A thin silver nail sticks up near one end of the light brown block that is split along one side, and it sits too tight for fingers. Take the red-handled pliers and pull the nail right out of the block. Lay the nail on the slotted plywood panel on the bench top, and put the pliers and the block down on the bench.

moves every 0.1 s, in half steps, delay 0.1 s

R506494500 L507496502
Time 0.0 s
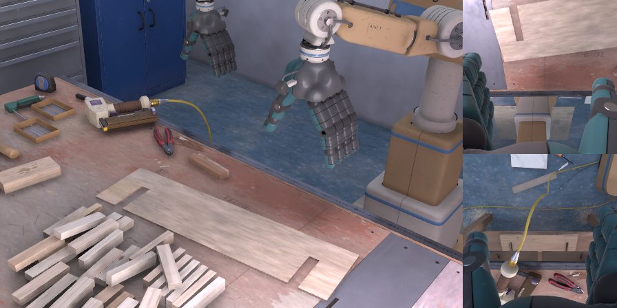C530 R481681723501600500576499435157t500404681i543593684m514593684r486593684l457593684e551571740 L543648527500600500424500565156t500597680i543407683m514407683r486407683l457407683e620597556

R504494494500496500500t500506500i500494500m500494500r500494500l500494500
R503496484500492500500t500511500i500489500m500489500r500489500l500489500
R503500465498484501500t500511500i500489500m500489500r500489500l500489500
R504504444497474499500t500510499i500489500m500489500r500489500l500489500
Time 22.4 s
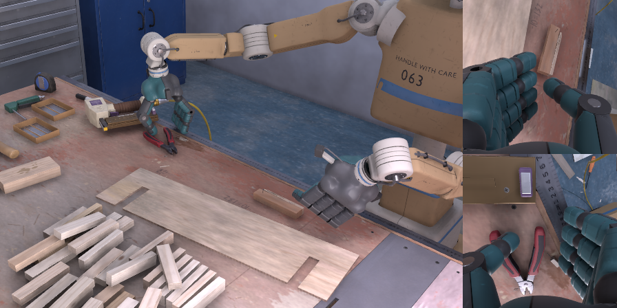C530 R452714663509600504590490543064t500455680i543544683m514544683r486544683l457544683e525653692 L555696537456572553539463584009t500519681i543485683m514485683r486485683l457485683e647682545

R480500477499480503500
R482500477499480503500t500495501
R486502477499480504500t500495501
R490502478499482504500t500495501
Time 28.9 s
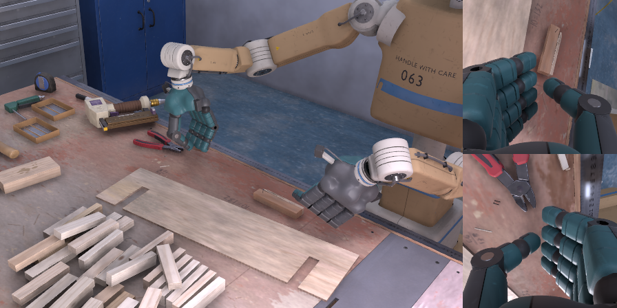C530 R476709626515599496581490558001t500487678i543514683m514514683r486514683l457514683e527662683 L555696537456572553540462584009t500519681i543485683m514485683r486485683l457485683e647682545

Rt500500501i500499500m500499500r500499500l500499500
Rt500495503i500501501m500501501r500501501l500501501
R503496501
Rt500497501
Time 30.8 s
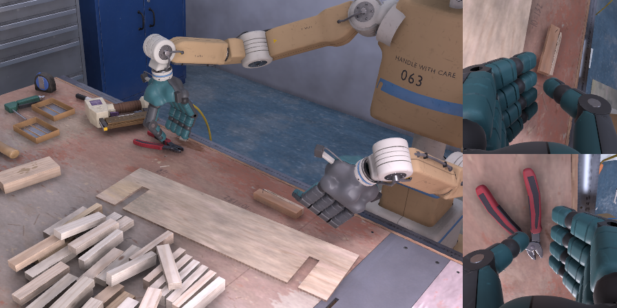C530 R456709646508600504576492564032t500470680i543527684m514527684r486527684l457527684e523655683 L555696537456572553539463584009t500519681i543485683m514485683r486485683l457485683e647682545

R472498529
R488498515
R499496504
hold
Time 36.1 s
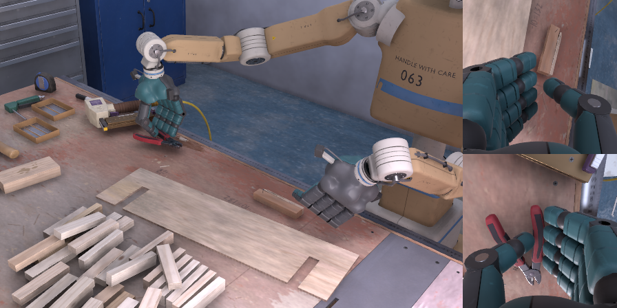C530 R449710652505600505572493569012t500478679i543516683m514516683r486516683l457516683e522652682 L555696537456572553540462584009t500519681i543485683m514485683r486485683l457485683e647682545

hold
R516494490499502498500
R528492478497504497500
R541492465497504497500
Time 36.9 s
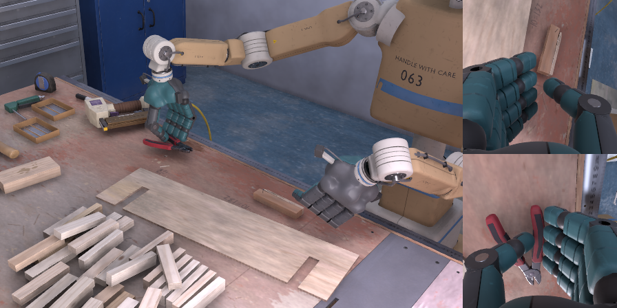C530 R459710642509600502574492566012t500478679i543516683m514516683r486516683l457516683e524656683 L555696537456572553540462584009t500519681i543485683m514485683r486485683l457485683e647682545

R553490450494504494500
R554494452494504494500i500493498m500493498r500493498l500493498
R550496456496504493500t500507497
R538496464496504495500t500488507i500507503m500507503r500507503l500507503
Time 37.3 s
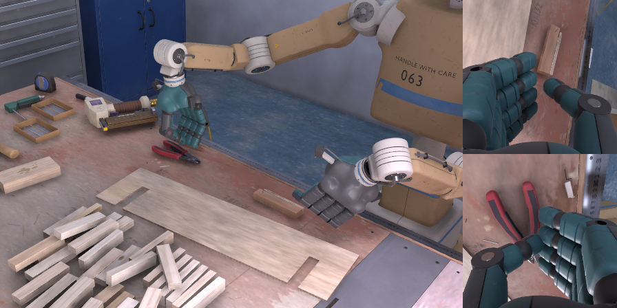C530 R470709631513599498576492564000t500493673i543509680m514509680r486509680l457509680e526660683 L555696537456572553540462584009t500519681i543485683m514485683r486485683l457485683e647682545

R528496476t500495504i500503502m500503502r500503502l500503502
R516496490499502496500t500490506i500505502m500505502r500505502l500505502
R508494497t500496502i500501501m500501501r500501501l500501501
Rt500503499i500497499m500497499r500497499l500497499
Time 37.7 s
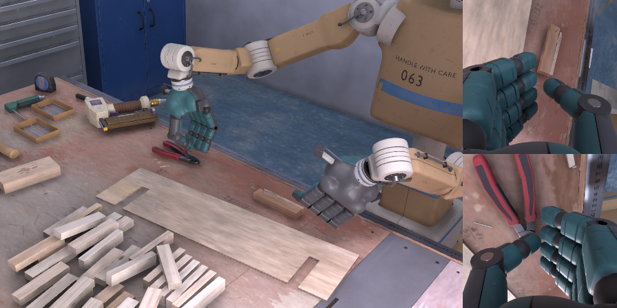C530 R476709625515599497577490563000t500487677i543512682m514512682r486512682l457512682e527663681 L555696537456572553540462584009t500519681i543485683m514485683r486485683l457485683e647682545

Rt500498501i500501500m500501500r500501500l500501500
Rt500503500i500499500m500499500r500499500l500499500
Rt500496502i500502501m500502501r500502501l500502501
Rt500497502i500502501m500502501r500502501l500502501
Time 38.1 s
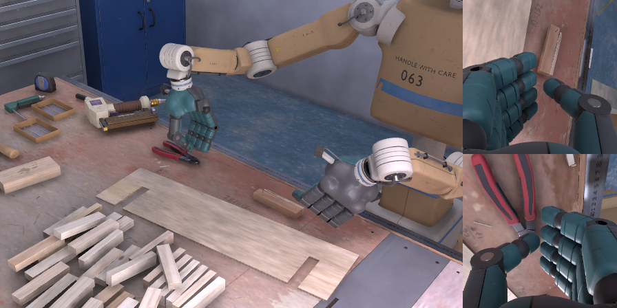C530 R476709625516599496577490563000t500486678i543512682m514512682r486512682l457512682e526663681 L555696537456572553540462584009t500519681i543485683m514485683r486485683l457485683e647682545

hold
hold
hold
hold
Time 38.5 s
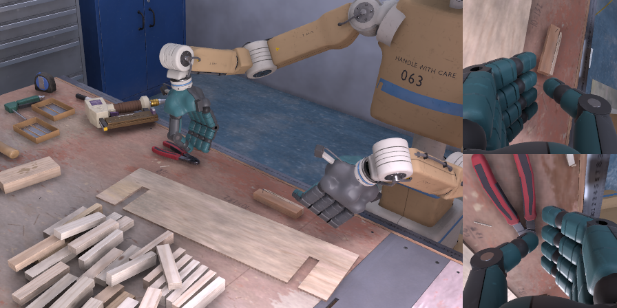C530 R476709625516599496577490563004t500484680i543513683m514513683r486513683l457513683e526663681 L555696537456572553539462584009t500519681i543485683m514485683r486485683l457485683e647682545

hold
hold
hold
hold
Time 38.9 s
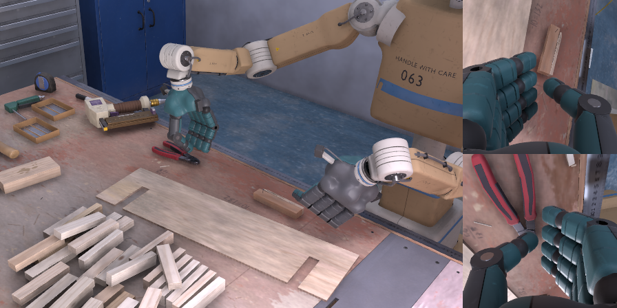C530 R476709625516599496577490563004t500484680i543514683m514514683r486514683l457514683e526663681 L555696537456572553539462584009t500519681i543485683m514485683r486485683l457485683e647682545

hold
hold
hold
hold
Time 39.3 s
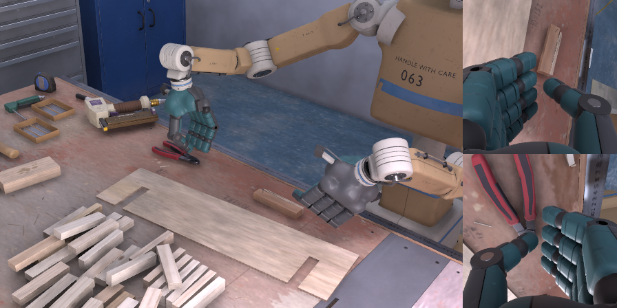C530 R476709625516599496577490563004t500484680i543514683m514514683r486514683l457514683e526663681 L555696537456572553539462584009t500519681i543485683m514485683r486485683l457485683e647682545

hold
hold
hold
hold
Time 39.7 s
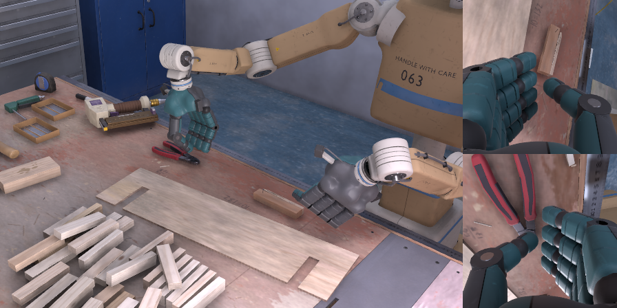C530 R476709625516599496577490563004t500484680i543514683m514514683r486514683l457514683e526663681 L555696537456572553539462584009t500519681i543485683m514485683r486485683l457485683e647682545

hold
hold
hold
hold
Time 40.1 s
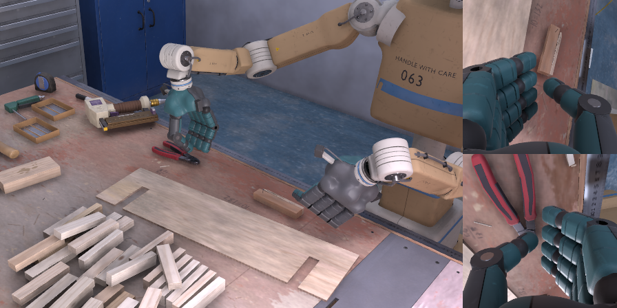C530 R476709625516599496577490563004t500484680i543514683m514514683r486514683l457514683e526663681 L555696537456572553539462584009t500519681i543485683m514485683r486485683l457485683e647682545

hold
hold
hold
hold
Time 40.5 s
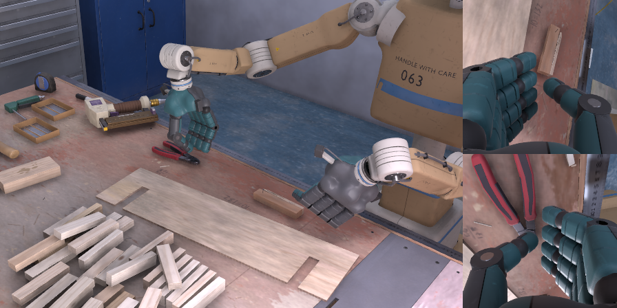C530 R476709625516599496577490563004t500484680i543514683m514514683r486514683l457514683e526663681 L555696537456572553539462584009t500519681i543485683m514485683r486485683l457485683e647682545

hold
hold
hold
hold
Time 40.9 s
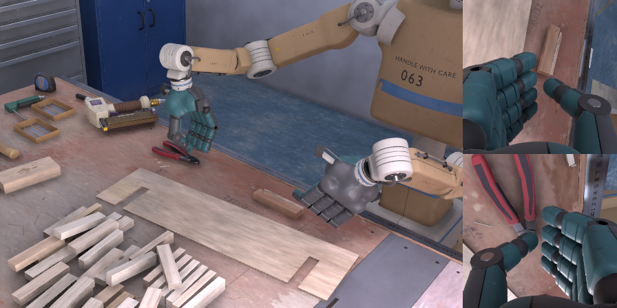C530 R476709625516599496577490563004t500484680i543514683m514514683r486514683l457514683e526663681 L555696537456572553539462584009t500519681i543485683m514485683r486485683l457485683e647682545

hold
hold
hold
hold
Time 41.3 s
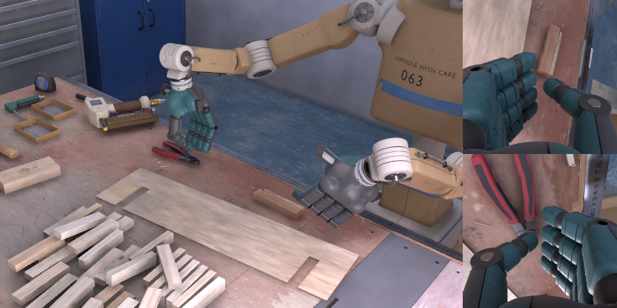C530 R476709625516599496577490563004t500484680i543514683m514514683r486514683l457514683e526663681 L555696537456572553539462584009t500519681i543485683m514485683r486485683l457485683e647682545

hold
R503498501
L503492501
Re502498487 L503486501e492482496
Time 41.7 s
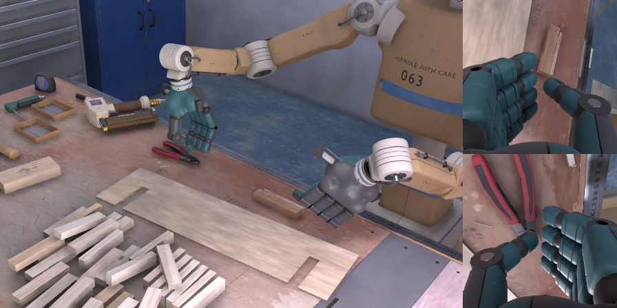C530 R476709625516599496577490563004t500484680i543514683m514514683r486514683l457514683e526663681 L555696537456572553539462584009t500519681i543485683m514485683r486485683l457485683e647682545

R504496501e504494486 L503480501e494474496
Re505490484 L504476501e495470497
Re507490483 L504474501e495466497
Re507486483 L502470499e495462497
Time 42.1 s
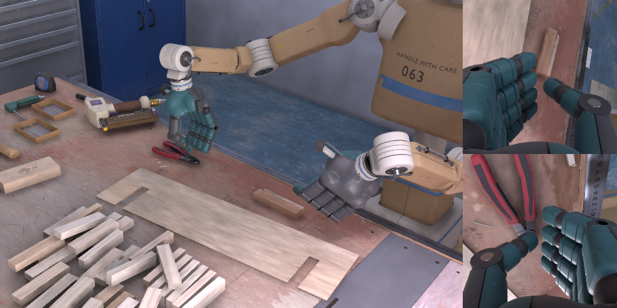C530 R476709625516599496577490563004t500484680i543514683m514514683r486514683l457514683e527661681 L555692537456572553540462584009t500519681i543485683m514485683r486485683l457485683e647679545

Re507484483 L502466499e495458497
Re509482482 L503462501e495456497
Re509480482 L504460501e495454497
Re508478480 L504458501e495452497
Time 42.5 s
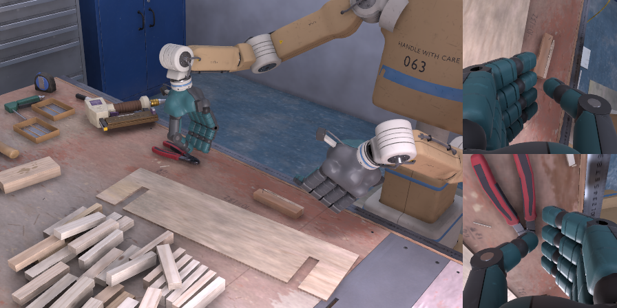C530 R476709625516599496577490563004t500484680i543514683m514514683r486514683l457514683e529657680 L555684537456572553540462584009t500519681i543485683m514485683r486485683l457485683e647671545

Re510476480 L504456501e495450497
Re510474480 L503454501e493448498
Re509474478 L503454501e493448498
Re507474478 L503454501e492450496
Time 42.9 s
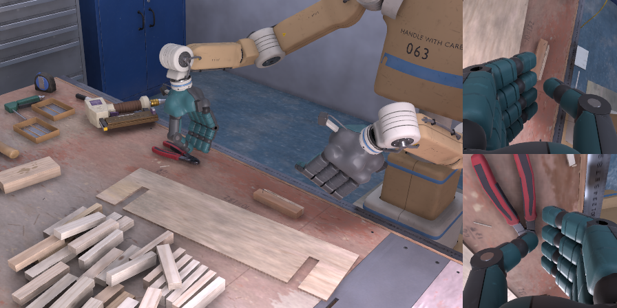C530 R476709625516599496577490563004t500484680i543514683m514514683r486514683l457514683e532652678 L555675537456572553539462584009t500519681i543485683m514485683r486485683l457485683e647662545

Re507474478 L504456501e494452496
Re507472478 L504456501e494452496
Re507470477 L504458501e495450497
Re507468477 L503460501e495450497
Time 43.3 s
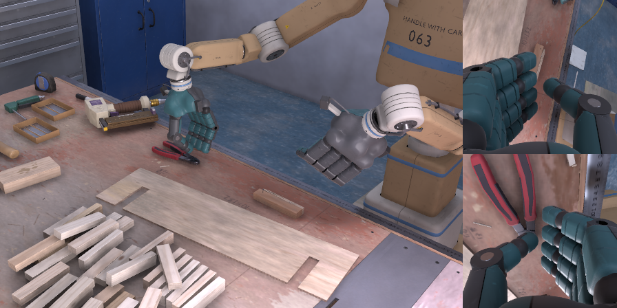C530 R476709625516599496577490563004t500484680i543514683m514514683r486514683l457514683e534646676 L555666537456572553539462584009t500519681i543485683m514485683r486485683l457485683e647653545

Re504468475 L503464501e495452497
Re504470475 L504468501e495456497
Re503474478 L504470501e495462497
Re501478478 L504474501e492468496
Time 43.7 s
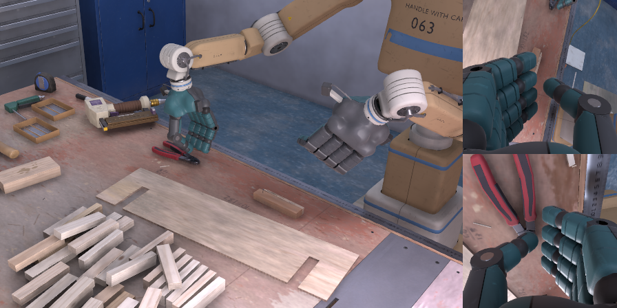C530 R476709625516599496577490563004t500484680i543514683m514514683r486514683l457514683e535640674 L555659537456572553540462584009t500519681i543485683m514485683r486485683l457485683e647644545

R503492501e500482481 L503480503e492474496
Re498486482 L503484503e492478496
L504488501e494482496
hold
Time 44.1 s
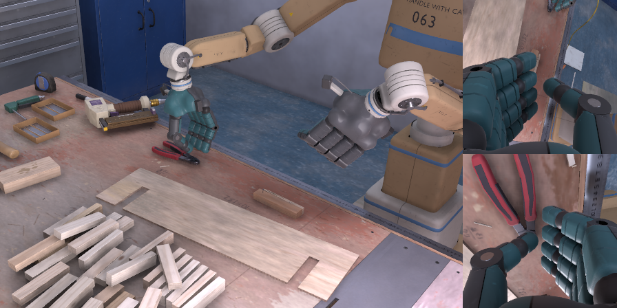C530 R476709625516599496577490563004t500484680i543514683m514514683r486514683l457514683e536637672 L555655537456572553540462584009t500519681i543485683m514485683r486485683l457485683e647640546

hold
Rt500499500
R497494503499498503500t500493500i500506500m500506500r500506500l500506500
R489494506499494504500t500488500i500512500m500512500r500512500l500512500
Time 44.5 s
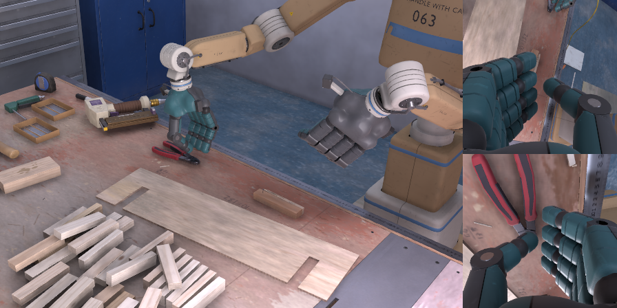C530 R476709625516599496577490563005t500483680i543514683m514514683r486514683l457514683e536636672 L555655537456572553539462584009t500519681i543485683m514485683r486485683l457485683e647639546

R482494508500490506500t500483500i500516500m500516500r500516500l500516500
R475496508501488508500t500480500i500517500m500517500r500517500l500517500
R470498510501488510500t500479500i500518500m500518500r500518500l500518500
R470496510501486510500t500478500i500520500m500520500r500520500l500520500
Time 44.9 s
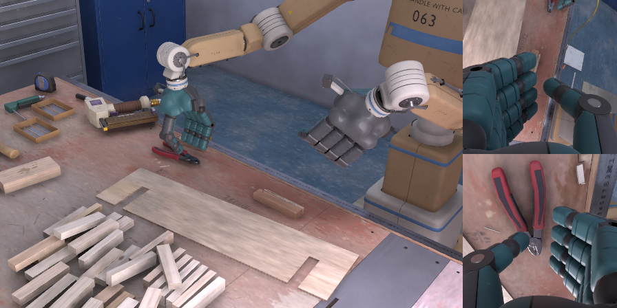C530 R470709627511599497572494569037t500468681i543531683m514531683r486531683l457531683e535635671 L555655537456572553539462584009t500519681i543485683m514485683r486485683l457485683e647639546

R470494512501486510500t500478500i500520500m500520500r500520500l500520500
R470494512502486512500t500478500i500520500m500520500r500520500l500520500
R470494512502488512500
R475494513501490508500
